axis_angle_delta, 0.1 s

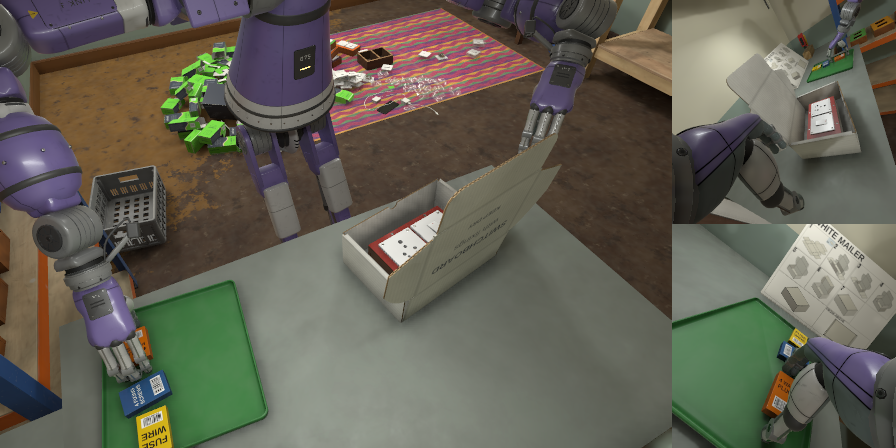R 350 -524 18, 2 0 -100, 99 -12 2, 81, tips 15 -3 124, 21 92 126, 4 94 125, -12 94 122. L 466 237 191, 4 -9 -100, -50 86 -10, 70, tips 15 -4 124, 21 -90 125, 4 -89 125, -12 -89 121. Base. Camera 820 -409 677, -58 35 -74, 54 84 -3

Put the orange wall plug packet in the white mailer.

right position: 0.0 0.0 0.0; rotation: -0.22 0.87 -0.45 0.1; gripper: 7.1; thumb: 0.0 0.6 0.0; index: 0.0 -0.4 0.0; middle: 0.0 -0.5 0.0; ring: 0.0 -0.5 0.0
left position: 0.0 0.0 0.0; gripper: 7.0; thumb: 0.0 0.0 0.0; index: 0.0 0.0 0.0; middle: 0.0 0.0 0.0; ring: 0.0 0.0 0.0
base: 0.0 0.0 0.0
